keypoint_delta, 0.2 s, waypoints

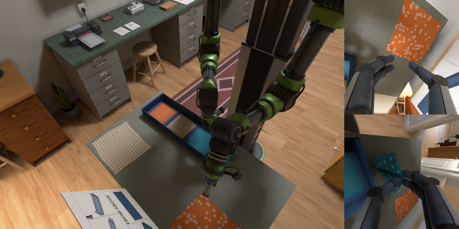R 184 813 517, 51 71 -49, 51 -70 -50, 0, tips 0 -5 146, 12 10 147, -12 8 147. L 84 736 270, -8 98 -16, -42 -18 -89, 29, tips 0 24 146, 12 -22 146, -12 -23 146. Base. Camera 950, -5 77 64, 100 7 0

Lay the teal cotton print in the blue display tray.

R488513516498502500503495496t500510495i500493498m500493498 L500500500502501504498499496t500500499i500500500m500500500 B500500500
